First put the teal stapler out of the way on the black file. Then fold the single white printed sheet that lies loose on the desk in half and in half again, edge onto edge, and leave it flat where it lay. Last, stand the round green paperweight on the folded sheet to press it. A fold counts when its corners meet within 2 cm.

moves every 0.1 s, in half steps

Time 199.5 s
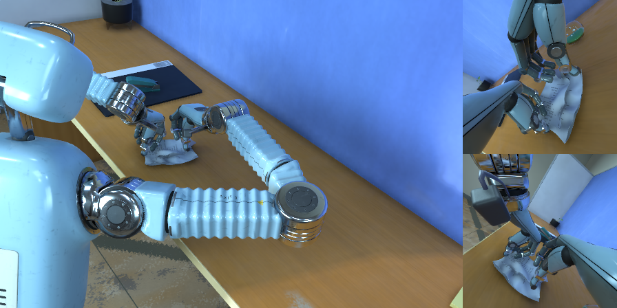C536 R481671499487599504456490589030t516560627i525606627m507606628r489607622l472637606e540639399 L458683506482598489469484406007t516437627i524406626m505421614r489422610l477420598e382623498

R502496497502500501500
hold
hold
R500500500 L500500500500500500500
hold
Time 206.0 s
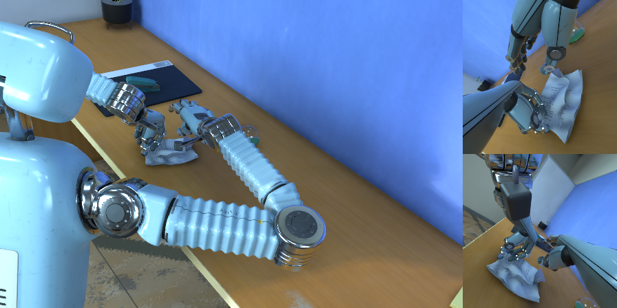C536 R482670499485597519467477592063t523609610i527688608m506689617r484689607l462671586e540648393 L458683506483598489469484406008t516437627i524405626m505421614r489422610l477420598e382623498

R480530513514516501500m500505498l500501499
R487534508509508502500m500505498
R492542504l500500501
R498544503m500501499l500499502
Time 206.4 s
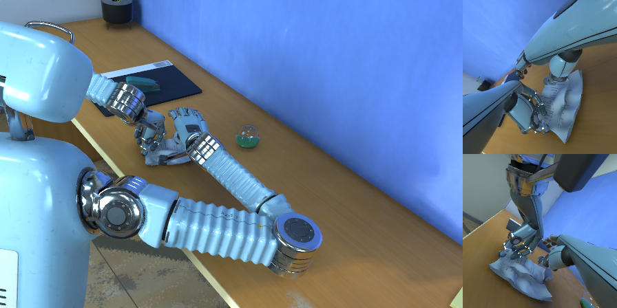C536 R478678502487595529478469592066t523609610i527688608m506696614r484689607l462672584e539656395 L458683506483598489469484406008t516437627i524405626m505421614r489422610l477420598e382623498

R504540501e495518494
R508532499l500500499e496512489
R516520499l501500500e497502488
R521506498e499490484
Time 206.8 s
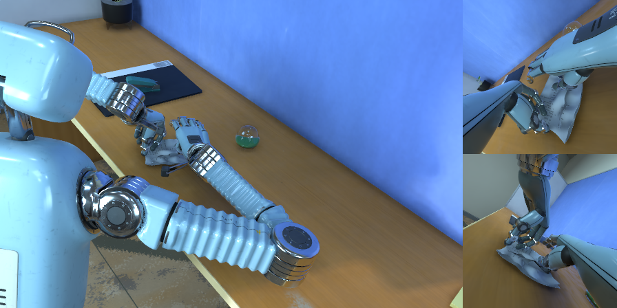C536 R480686502487595529477469592066t523609610i527688608m506696614r484689607l462671585e539659393 L458683506483598489469484406008t516437627i524405626m505421614r489422610l477420598e382623498

R524502498l500500501e499484484
R524502498e499484484
R524502498
R521502498l499502498
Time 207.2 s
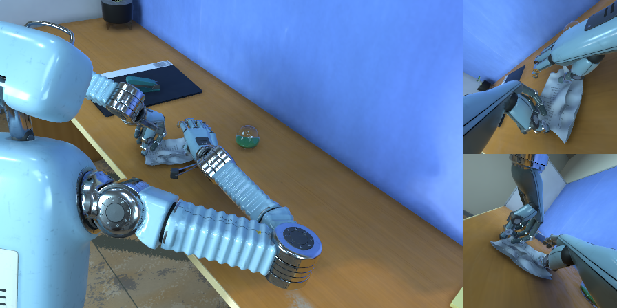C536 R486686502487595529477469592066t523609610i527688608m506696614r484689607l463670587e539656389 L458683506483598489469484406008t516437627i524405626m505421614r489422610l477420598e382623498

R520502497
R520502497l500501499
Rl500500501
R503502500
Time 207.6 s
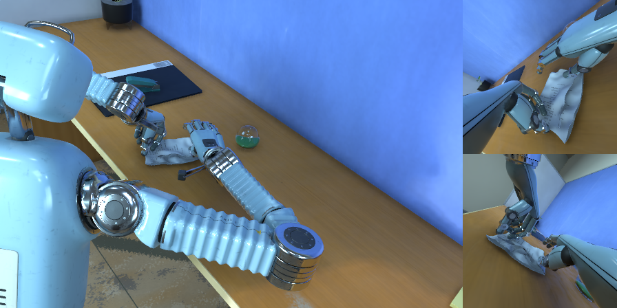C536 R489687501487595529477469592066t523609609i527688608m506696614r484689607l462672585e538653386 L458683506483598489469484406008t516437627i524405626m505421614r489422610l477420598e382623498

hold
Rl500502498
hold
R500506500l500501498
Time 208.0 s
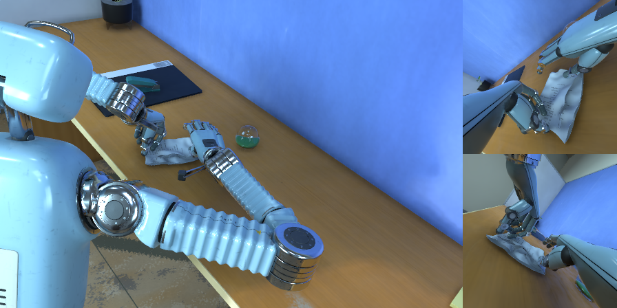C536 R489687501487595529477469592066t523609609i527688608m506696614r484689607l462671585e538653386 L458683506483598489469484406008t516437627i524405626m505421614r489422610l477420598e382623498

R499512502l500500501
R499516502
R499514502
R500510500l500501498
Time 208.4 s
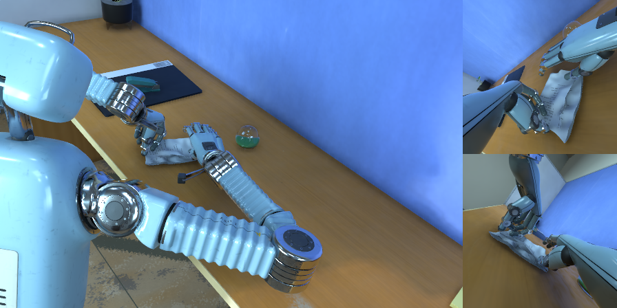C536 R489689502487595529477469592065t523610608i527688608m506696614r484689607l463670587e538655387 L458683506483598489469484406008t516437627i524405626m505421614r489422610l477420598e382623498

R502504501l499502497
R504488505l499503496
R507476510
R508486516l500500499
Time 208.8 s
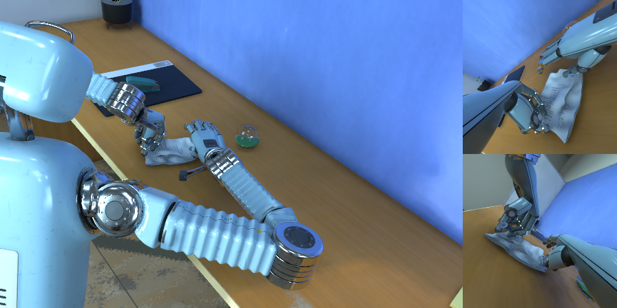C536 R490687503487595529477469592066t523610609i527688608m506696614r484689607l462672584e539653388 L458683506483598489469484406008t516437627i524405626m505421614r489422610l477420598e382623498

R508506516l501499502
R504516511
R500518503
R500512500
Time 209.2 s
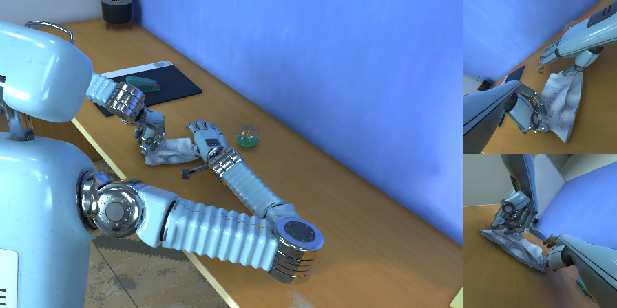C536 R491689505487595529477469592066t523610609i527688608m506696614r484689607l463671585e539654390 L458683506483598489469484406008t516437627i524405626m505421614r489422610l477420598e382623498

R500506500
hold
hold
R500482500
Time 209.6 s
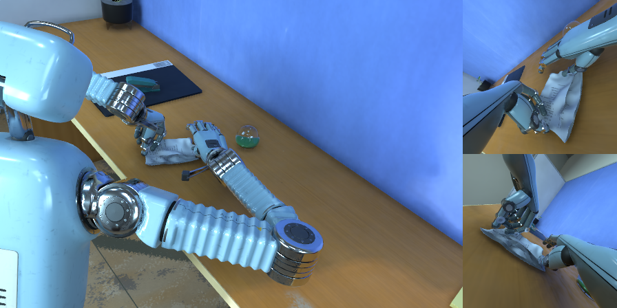C536 R491689505487595529477469592065t523611608i527688608m506696614r484689607l463671585e539654390 L458683506483598489469484406008t516437627i524405626m505421614r489422610l477420598e382623498

R501462498
R493450492497498498500
R486452485495496496500
R475458474492492497500
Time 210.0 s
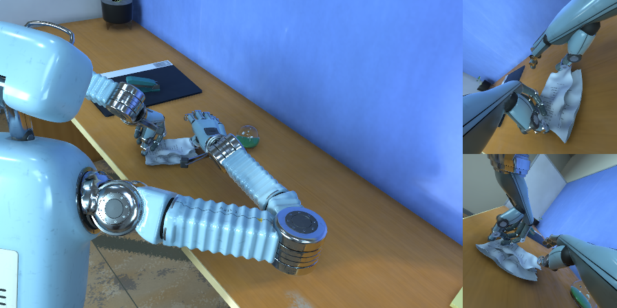C536 R489679502488596526475472593066t523609609i527688608m506696614r484689607l463671586e539646389 L458683506483598489469484406007t516437627i524405626m505421614r489422610l477420598e382623498

R467466463490490497500
R469472465490488497500
R473476470491490498500
R483486482494494498500
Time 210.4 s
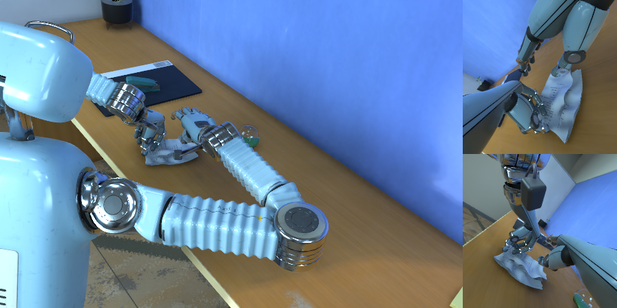C536 R483673495488598519468478592066t523609609i527688608m506696614r484689607l463671586e539641387 L458683506483598489469484406008t516437627i524405626m505421614r489422610l477420598e382623498

hold
R500500500
hold
Rt498492507i500490508m500492506r501492506l502497504
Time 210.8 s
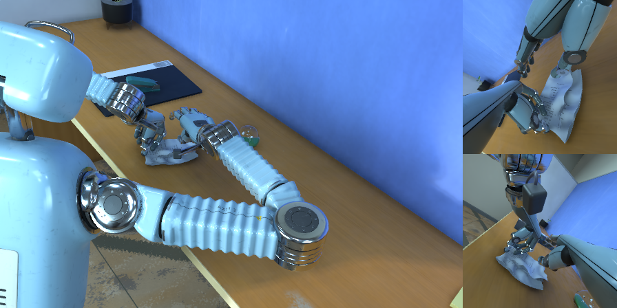C536 R483673494488598518467479592066t522609610i527687608m506696614r484689607l463671586e539641387 L458683506483598489469484406008t516437627i524405626m505421614r489422610l477420598e382623498

Rt497488509i499487511m501486511r504487511l505495507
Ri500487510m501486510r504487510
Rt499495503i499486509m501487508r502489508l503496505
Ri499486508m501491504r501492504l502494507
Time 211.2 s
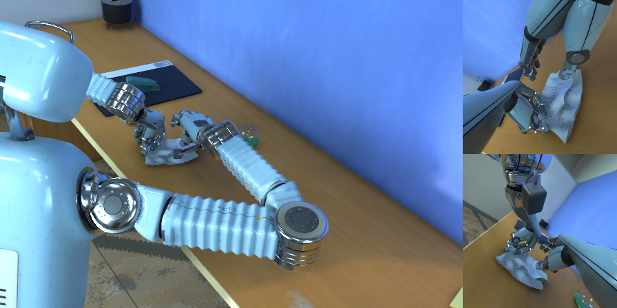C536 R483673494488598518467479592059t520598618i526669622m507678626r488673619l468665593e539641387 L458683506483598489469484406008t516437627i524405626m505421614r489422610l477420598e382623498

Ri499488506m500492503r500494503l502494507
Ri499491504m500494502r500495501
Ri500493502m500494501r500495501
Ri500494501m500494501r500495501l501500500
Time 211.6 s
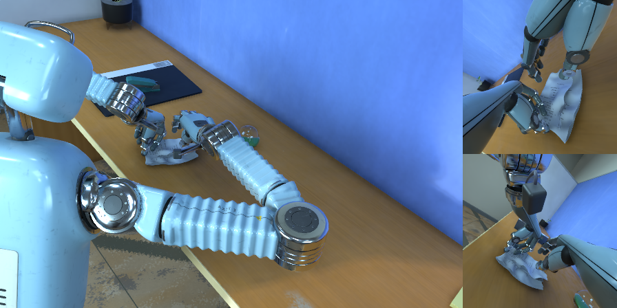C536 R483673494488598518467479592049t520598618i525656627m507670629r488665622l469660599e539641387 L458683506483598489469484406008t516437627i524405626m505421614r489422610l477420598e382623498

Ri500495500m500495500r500495501
Ri500495500m500495500r500495501
Ri500496500m500495500r500495501
Rm500494500r500495500
R498502499m500495500r500495500
R491508496m500495500r500495500
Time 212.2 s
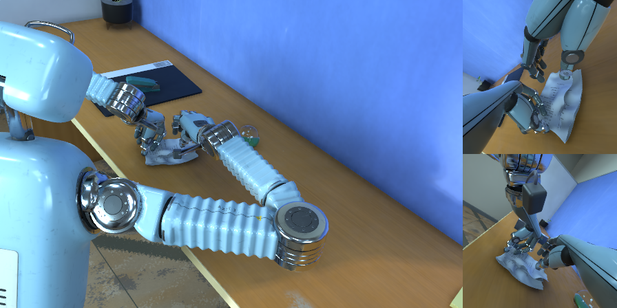C536 R483673494488598518467479592041t520597619i525650627m507660629r488656623l470660599e539641387 L458683506483598489469484406008t516437627i524405626m505421614r489422610l477420598e382623498

R484516491498500499500t499497501m500495499r500495500
R483518490t499497502m500495499r500496500
R484516491497500500500m500495499
R489510494t500498501m500495499
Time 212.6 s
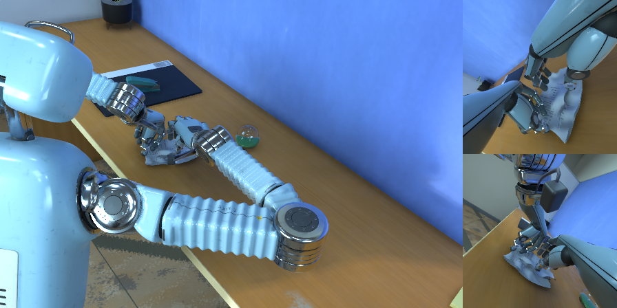C536 R479677492488598517467480592040t519595620i525650627m507653628r489651623l470660599e539642387 L458683506483598489469484406008t516437627i524405626m505421614r489422610l477420598e382623498

Rt501500500
Rt500501500
Rt500501500
R500500500
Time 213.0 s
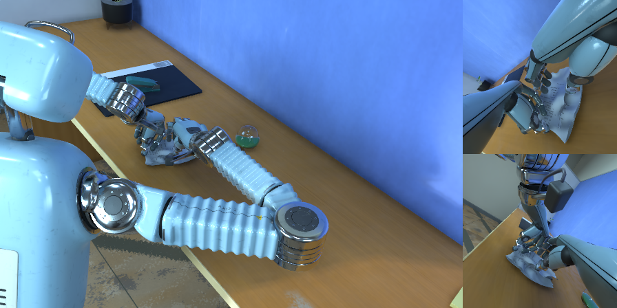C536 R479677492488598516467481592038t519595620i525650627m507650627r489651623l470660599e539642387 L458683506483598489469484406008t516437627i524405626m505421614r489422610l477420598e382623498

R500510500t500502498
R500520500
R499522502497500500500t500501499
R499522502t500497502e502488504
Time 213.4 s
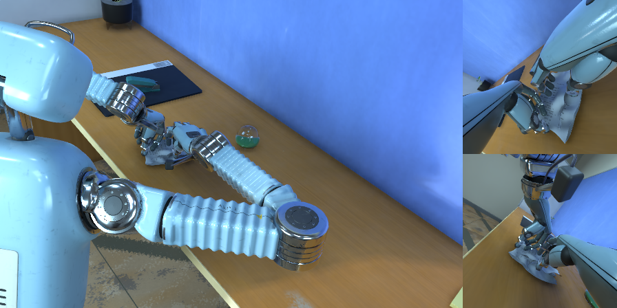C536 R479681492488598515467482593037t519596619i525650627m507650627r489651623l470660599e539642388 L458683506483598489469484406008t516437627i524405626m505421614r489422610l477420598e382623498

R500522500t500497502e499492504
R500522500e499502504
R500520500499500502500t500501500e500504503
R500520500
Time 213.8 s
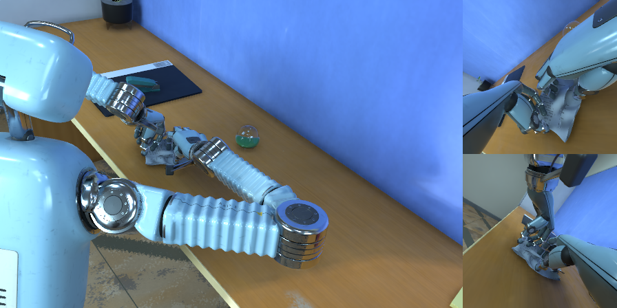C536 R479685492487598515467481593039t519595620i525650627m507650627r489651623l470660599e539641389 L458683506483598489469484406008t516437627i524405626m505421614r489422610l477420598e382623498

R500520500t499497501
Rt499497501
L500508500
L500508500
Rt500497501
hold
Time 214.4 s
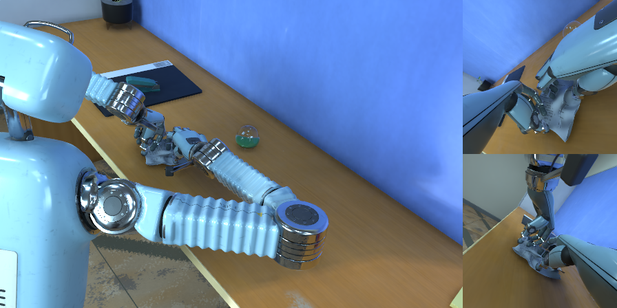C536 R478685492487598516467481593038t519596619i525650627m506650627r489651623l470660599e539641389 L458683506483598489469484406008t516437627i524405626m505421614r489422610l477420598e382623498

Rt501497501
Rt501497502
hold
R500516500494500498500
R502518501492500497500
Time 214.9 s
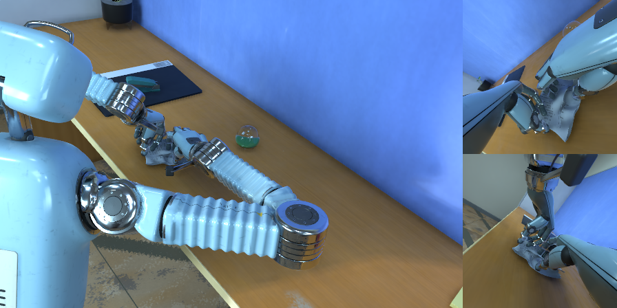C536 R479685492487598515467481593039t519595620i525650627m507650627r489651623l470660599e539641389 L458683506483598489469484406008t516437627i524405626m505421614r489422610l477420598e382623498

R502518501492500497500
hold
hold
R500518500494500498500t500498501
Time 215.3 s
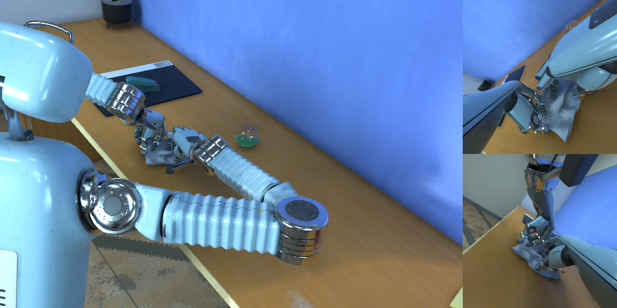C536 R479685492488598514467483593039t519595620i525650627m507650627r489651623l470660599e539640390 L458683506483598489469484406008t516437627i524405626m505421614r489422610l477420598e382623498

R500518500491500498500t499498501
R500518500491500498500
hold
Rt499497501
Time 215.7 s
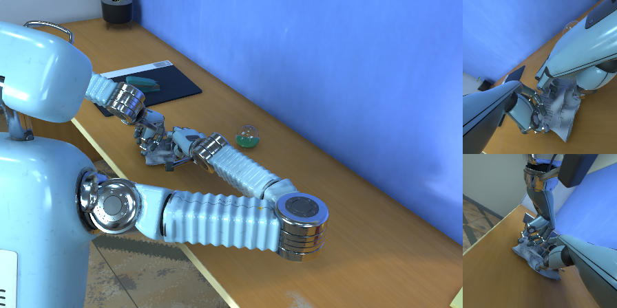C536 R479685492488599512467485593039t519595620i525650627m506651627r489651623l470660599e540639391 L458683506483598489469484406008t516437627i524405626m505421614r489422610l477420598e382623498

hold
Rt500497501
hold
Ri500493501m500492501r500493500
L500508500
